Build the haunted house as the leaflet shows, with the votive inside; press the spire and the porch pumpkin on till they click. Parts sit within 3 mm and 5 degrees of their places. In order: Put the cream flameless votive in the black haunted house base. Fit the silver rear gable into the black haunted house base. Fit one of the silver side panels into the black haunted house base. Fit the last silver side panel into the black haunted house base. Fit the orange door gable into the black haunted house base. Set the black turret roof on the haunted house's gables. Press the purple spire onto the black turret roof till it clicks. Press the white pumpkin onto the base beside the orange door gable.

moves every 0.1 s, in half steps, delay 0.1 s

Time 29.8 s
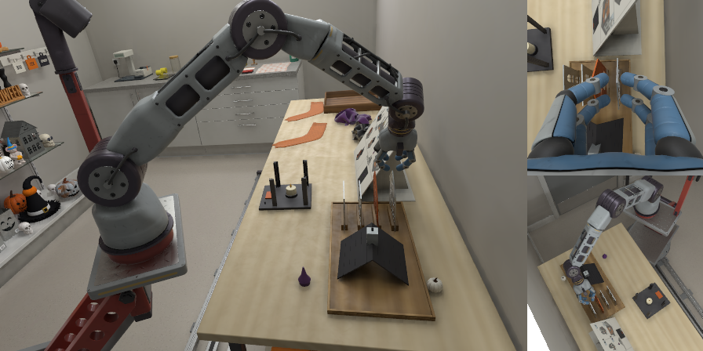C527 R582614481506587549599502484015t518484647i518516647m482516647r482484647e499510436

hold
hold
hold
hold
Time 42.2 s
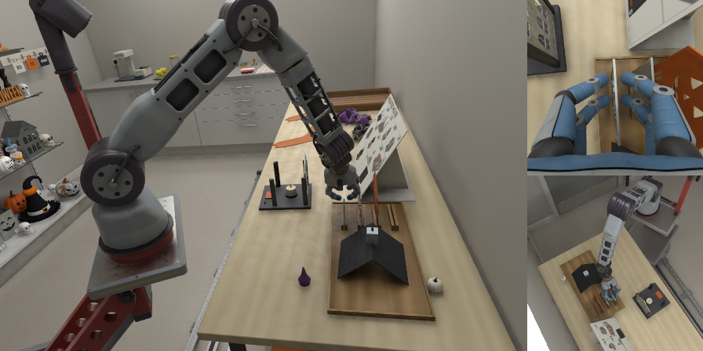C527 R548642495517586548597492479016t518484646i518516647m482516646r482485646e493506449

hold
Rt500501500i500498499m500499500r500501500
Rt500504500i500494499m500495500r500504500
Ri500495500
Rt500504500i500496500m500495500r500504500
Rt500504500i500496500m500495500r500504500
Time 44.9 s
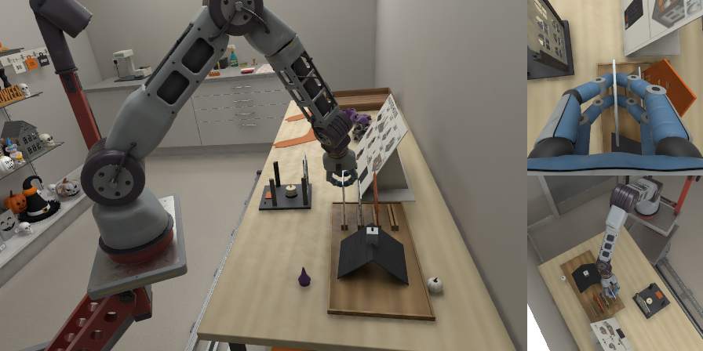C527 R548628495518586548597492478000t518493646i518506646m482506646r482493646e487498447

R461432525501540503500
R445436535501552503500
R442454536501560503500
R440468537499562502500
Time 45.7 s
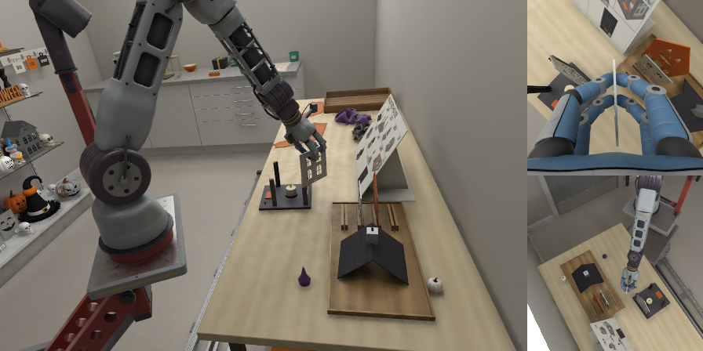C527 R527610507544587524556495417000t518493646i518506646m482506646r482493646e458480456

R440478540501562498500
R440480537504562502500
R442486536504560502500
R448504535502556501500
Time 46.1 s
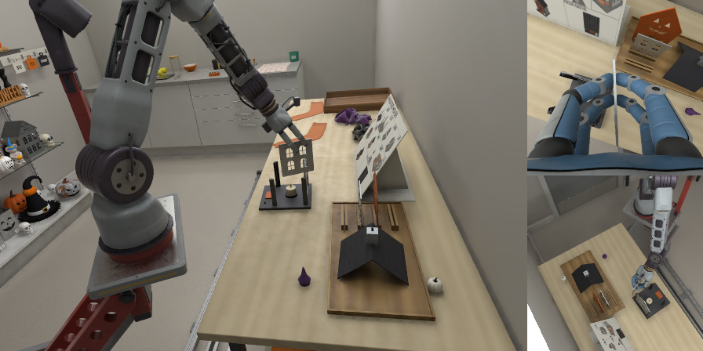C527 R515606514551586504515496401000t518493646i518506646m482506646r482493646e448478464

R456524532500548500500
R473532518500530500500
R490526506
R499514502
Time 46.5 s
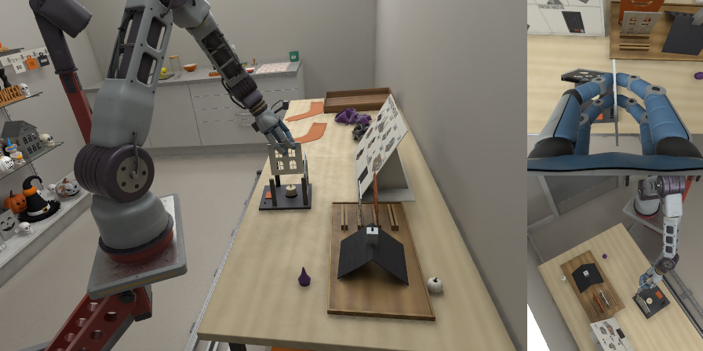C527 R507610519550586490486496401000t518493646i518506646m482506646r482493646e445482474

hold
R500500500500500500500
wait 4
R500502500
R500504500
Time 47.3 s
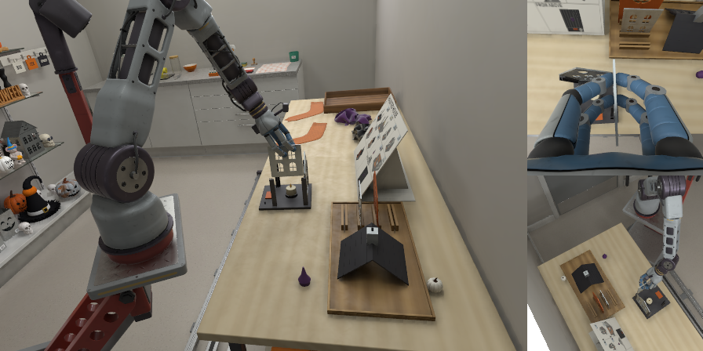C527 R507611519550586489486496401000t518493646i518506646m482506646r482493646e446484475

R500510500502500501500
R500516500
R500528500
R500542500
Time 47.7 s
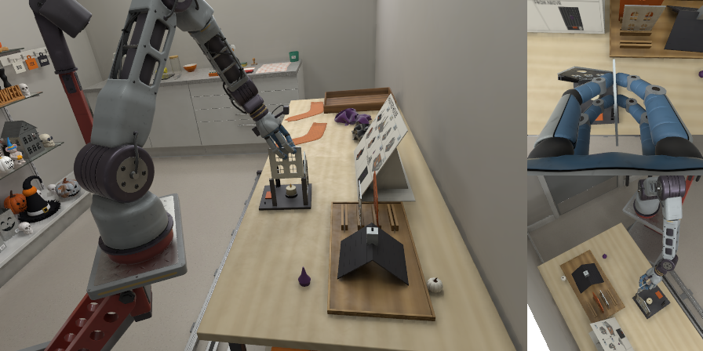C527 R508614519549586490486497401000t518493646i518506646m482506646r482493646e446484476

R500560500
R500576500
R500584500
R500582500
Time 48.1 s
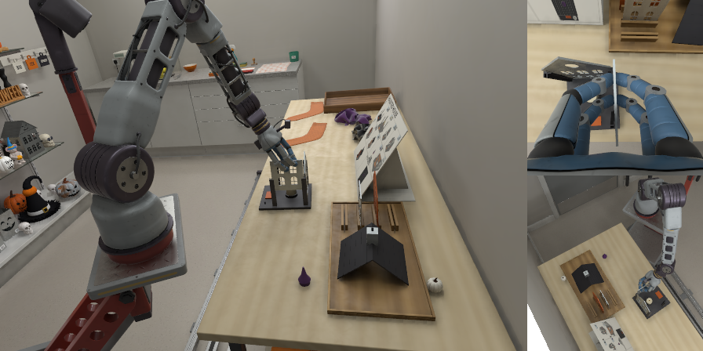C527 R508627519549586490486496401000t518493646i518506646m482506646r482493646e451491482

R500568500
R500550500
R500528500
R500514500
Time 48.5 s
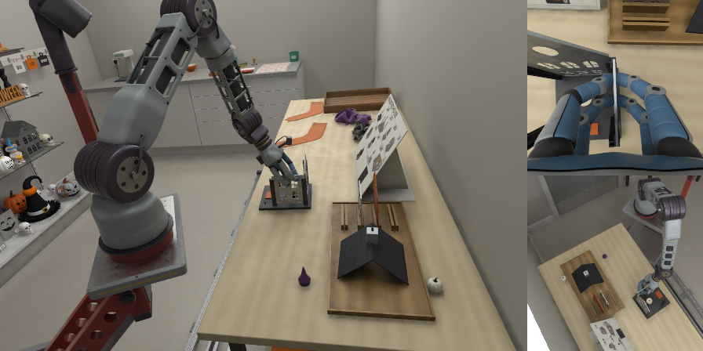C527 R507640519549586490486496401000t518493646i518506646m482506646r482493646e455500490

hold
R500502500
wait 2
Rt500509496i500487494m500487494r500514494
Rt500503499i500495498m500495498r500505498
Rt500499500i500501500m500501500r500499500
hold
Rt500499500m500501500r500499500
Ri500501500
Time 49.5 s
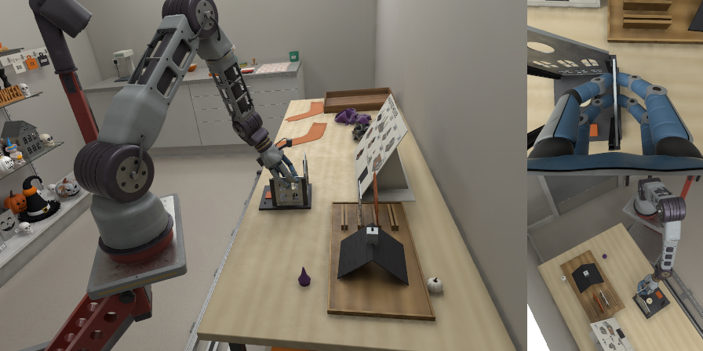C527 R507641519549586490486497401001t518491646i518508646m482508646r482491646e456501491

Rt500497500i500503500m500503500r500497500
Rt500493500i500508500m500508500r500493500
Rt500493500
Rt500496500i500505500r500496500
Rm500502500
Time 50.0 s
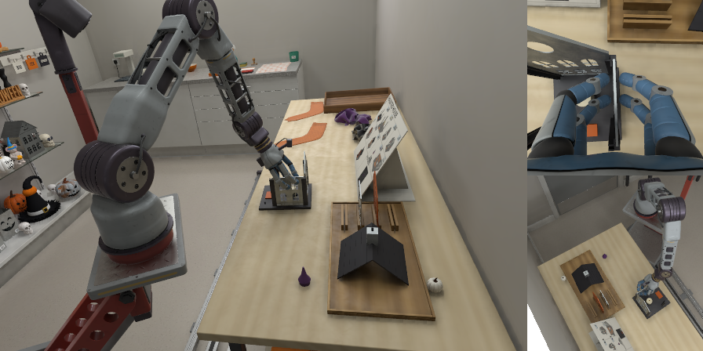C527 R507641519549586490486497401014t518484646i518515646m482515646r482485646e456501491

hold
hold
R500482500
R503460499500498500500
R512432493501490498500
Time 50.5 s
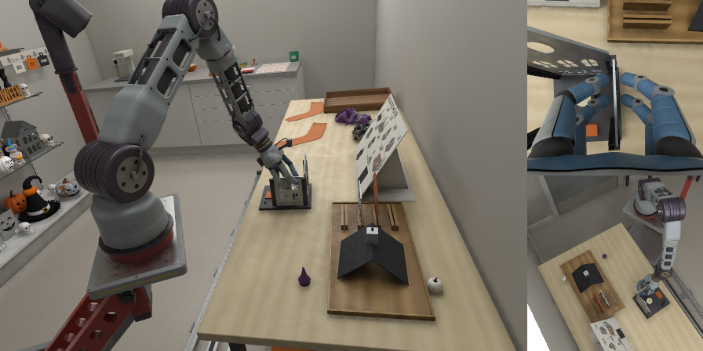C527 R508640519549586490486497401015t518484646i518516646m482516646r482484646e456501490

R530416484501478498500
R561428465496454498500
R593458452489434499500
R609488442486422502500
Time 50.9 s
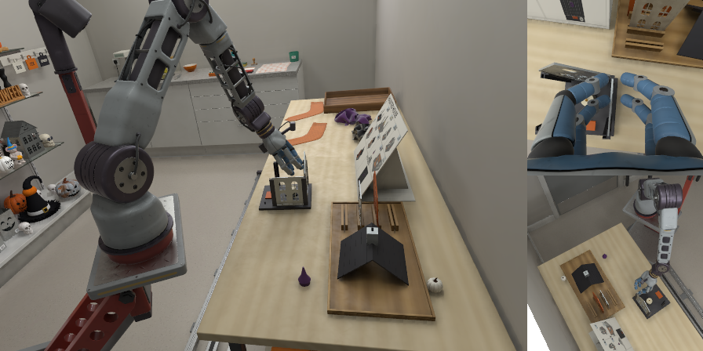C527 R514625516551586499503496400015t518484646i518516646m482516646r482484646e454490478

R608498443486420502500
R596504449488428503500
R584504456488438501500
R573504460491444500500
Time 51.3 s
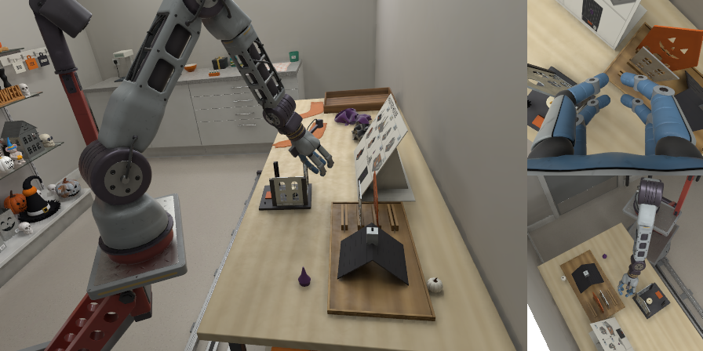C527 R535624505546587517555487417015t518484646i518516646m482516646r482484646e468489464

R561502465496452500500
R553500474501458498500
R550500480504462497500
R553506474504458495500
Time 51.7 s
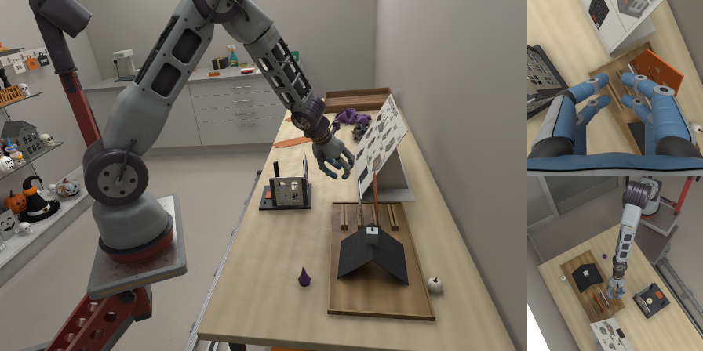C527 R548625499537589528580485443015t518484646i518516646m482516646r482484646e477492455

R558512468506452492500
R552518472508458493500
R529522485506476496500
R509518495
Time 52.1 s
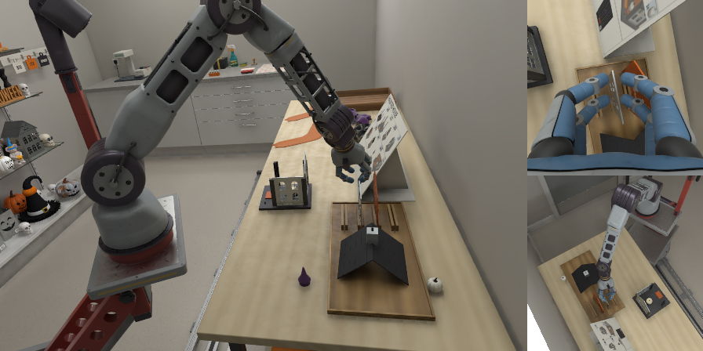C527 R559627493530586542593483469015t518484646i518516646m482516646r482484646e487498447

R503506499501498498500
R500502500
hold
hold
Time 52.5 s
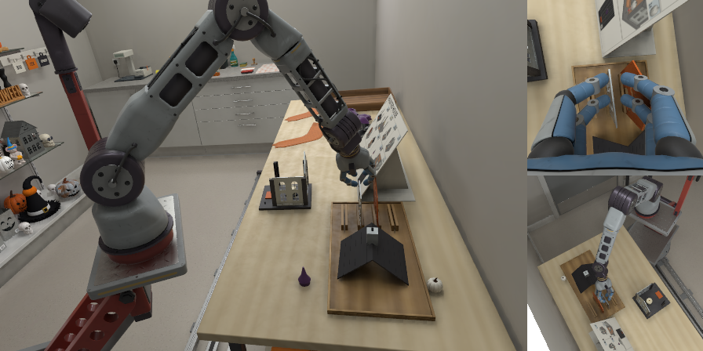C527 R560629493529585545595482473015t518484646i518516646m482516646r482484646e489500447

hold
R500506500
R500514500
R500528500
R500536500501500498500
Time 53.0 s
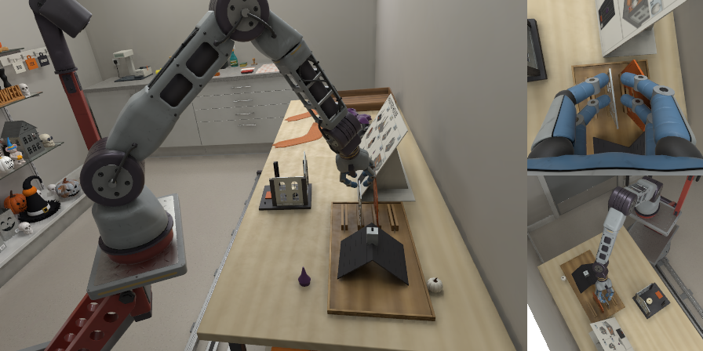C527 R560631493529585544594482472015t518484646i518516646m482516646r482484646e490501447

R500544500
R500544500
R500534500
R500520500
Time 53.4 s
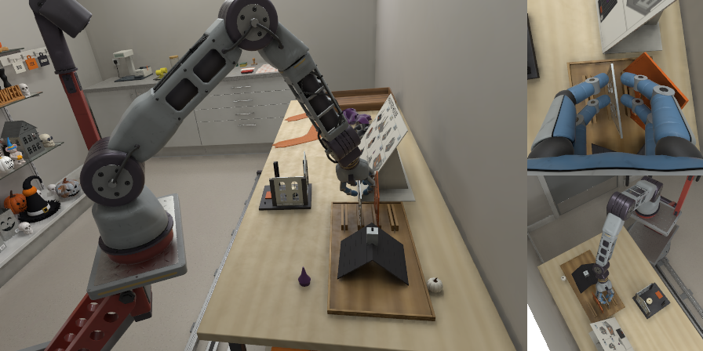C527 R560639493529584545594482472015t518484646i518516646m482516646r482484646e494507448

R500508500
R500504500
hold
hold
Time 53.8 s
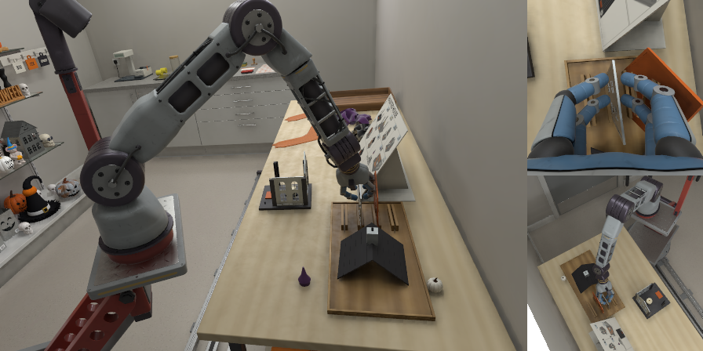C527 R560642493530584545594482472015t518484646i518516646m482516646r482484646e495509448

Rt500503500i500497500m500497500r500502500
Rt500504500i500496500m500495500r500504500
Rt500504500i500496500
Rt500504500i500495500m500495500r500504500
Rt500504500i500496500m500495500r500504500
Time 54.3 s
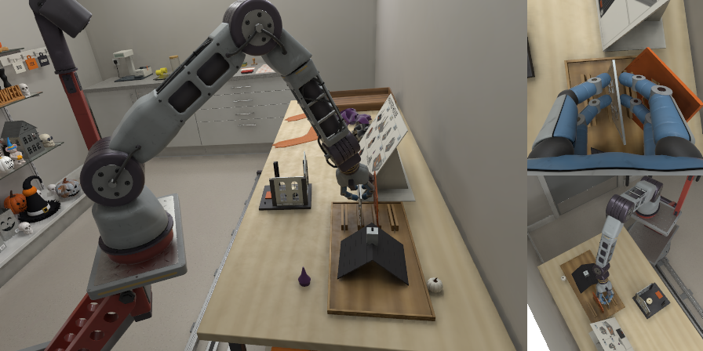C527 R560642493530584545594482472009t518488646i518513646m482512646r482487646e495509448

Rt500504500i500495500m500495500r500504500
Rt500504500i500495500m500495500r500504500
Rt500499500i500495500m500499500r500504500
Rt500502499i500497498m500496498r500503499
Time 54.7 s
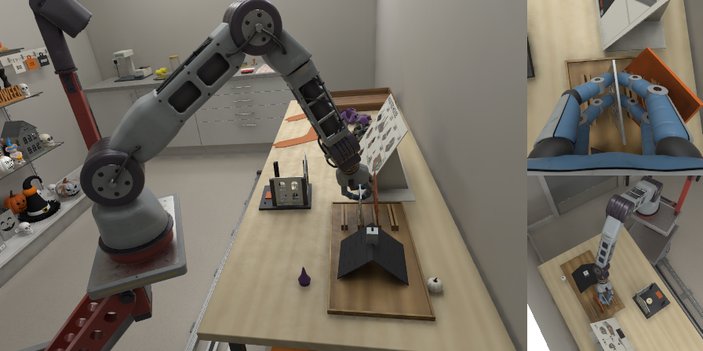C527 R560642493530584545594482472001t518491647i518508647m482508647r482491646e495509448

Rt500507497i500490495m500489495r500510496
R500496500t500513494i500484491m500482491r500516491
R500484500t500514493i500482490m500480490r500519490
R500468500
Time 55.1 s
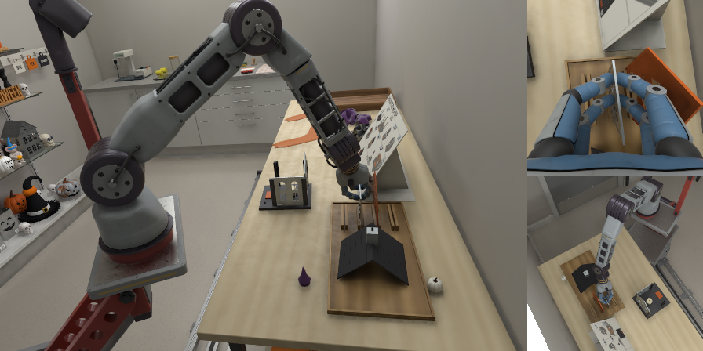C527 R560642493529584545594482472000t518492646i518507646m482507646r482492646e495508448

R500452500t500512494
R500450500i500482491
R500462500
R502478501
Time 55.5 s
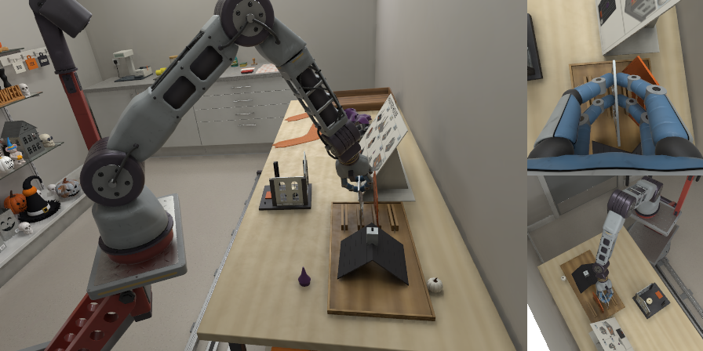C527 R560633493530584545594482472000t518493646i518506646m482506646r482493646e491503447

hold
hold
hold
R499478502
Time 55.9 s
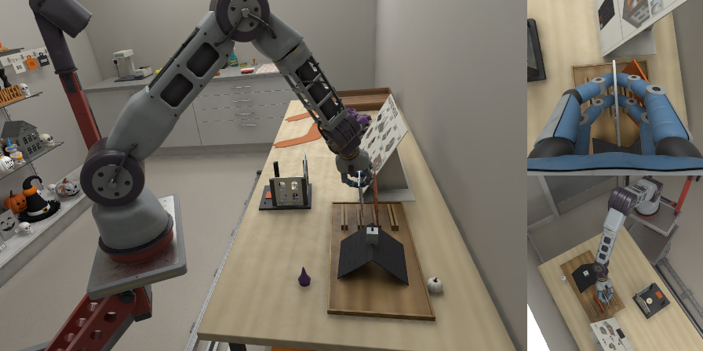C527 R560631493529584545594482472000t518493646i518506646m482506646r482493646e490501447

R496452505501504498500
R485416517504522493500
R473396533507542490500
R455394556507558495500
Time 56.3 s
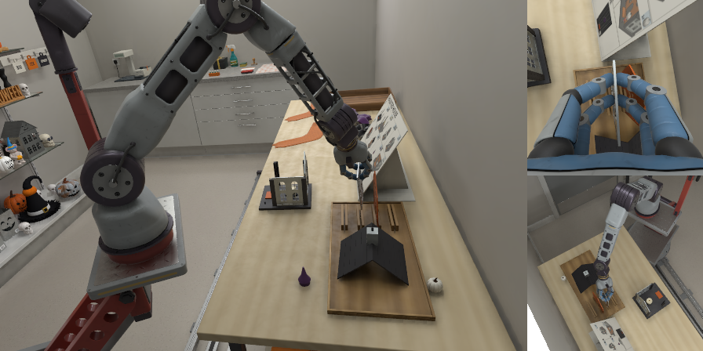C527 R559622494534583544592480466000t518493646i518506646m482506646r482493646e484495447

R445410571506568501500
R437430583505566504500
R434444586504560506500
R433458587503550512500
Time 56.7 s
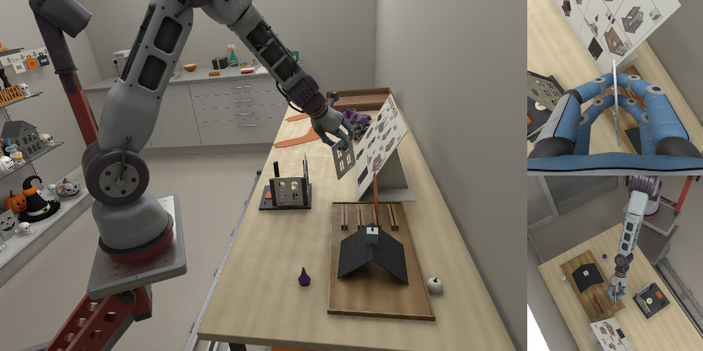C527 R549602508552581528568481429000t518493646i518506646m482506646r482493646e463482454

R429464590502544514500
R428470592502540514500
R428472594502538510500
R431476591505538504500
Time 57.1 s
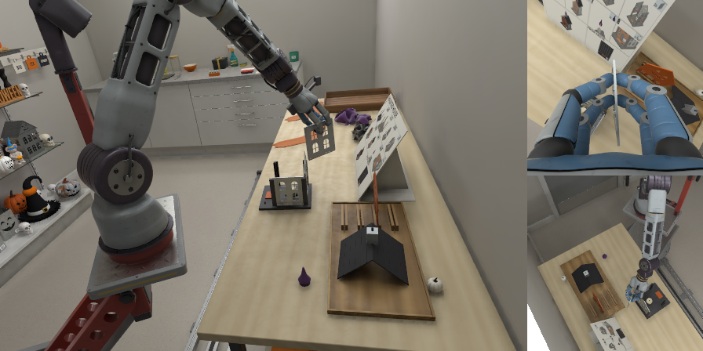C527 R535594525551585512542488410000t518493646i518506646m482506646r482493646e453481464

R434484590504540500500
R436500585505544498500
R441518580506548496500
R452542566504546497500
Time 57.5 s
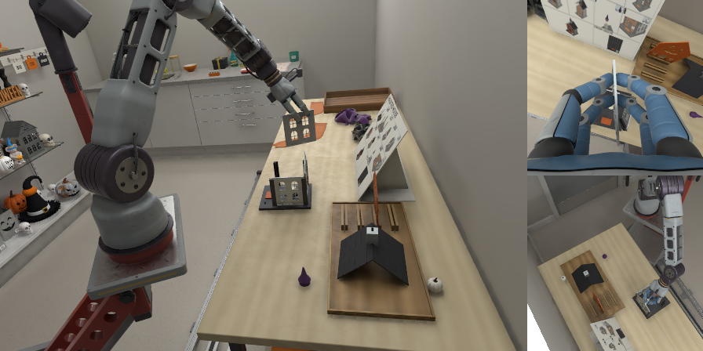C527 R521591543552586500515491401000t518493646i518506646m482506646r482493646e447485477

R464560551502538501500
R478570532499526502500
R488566516499514502500
R495552506499506502500
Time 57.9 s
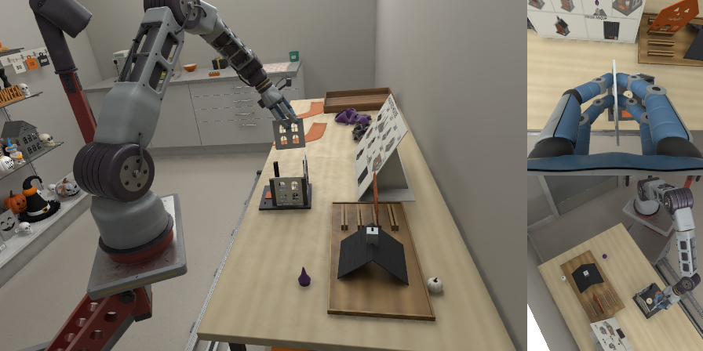C527 R512602554550585487487492401000t518493646i518506646m482506646r482493646e447496491

R499532502
R500516500
hold
hold
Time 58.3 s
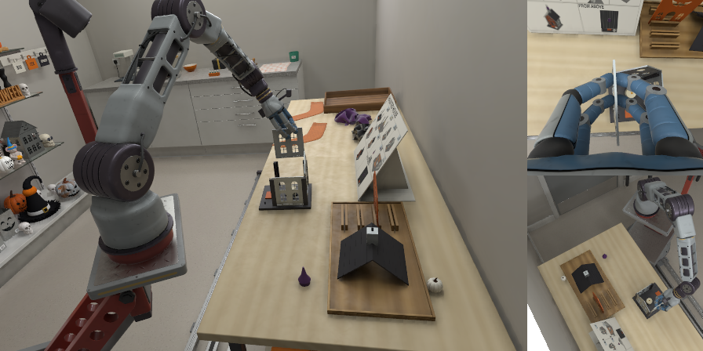C527 R512610555549586485484492402000t518493646i518506646m482506646r482493646e448501495

hold
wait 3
R500502500
R500504500
R499508497502498501500
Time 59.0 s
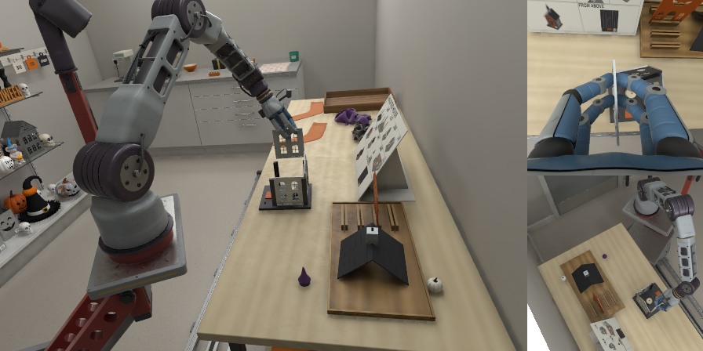C527 R512610555549586485484492402000t518493646i518506646m482506646r482493646e448501495

R500512496503498504500
R500514496
R499520497502500501500
R498532499502500501500
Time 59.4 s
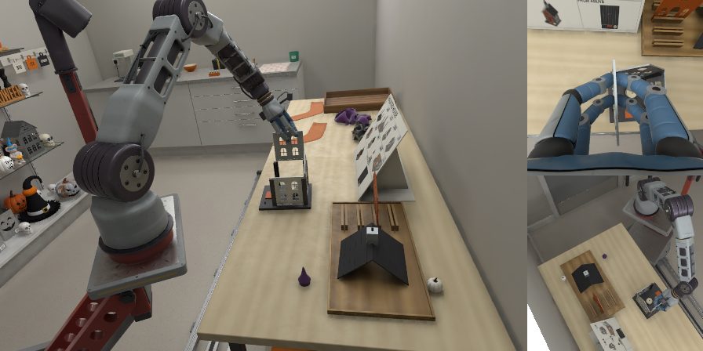C527 R512613554548587487485493401000t518493646i518506646m482506646r482493646e449501495

R500546500i500483492
R500564500
R500574500
R500580500
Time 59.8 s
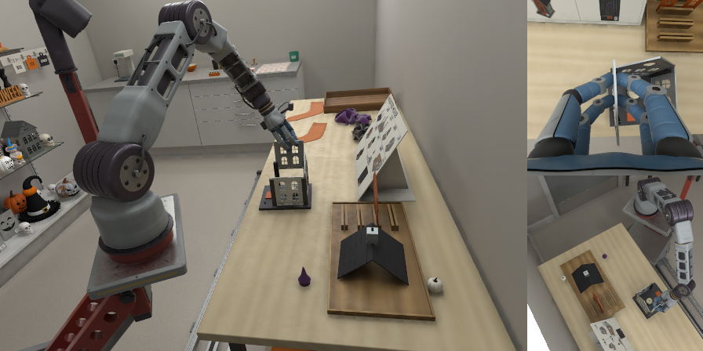C527 R512624554548587487485493401000t518493646i518507646m482506646r482493646e451506498

R500578500
R498564499
R500546500
R500526500
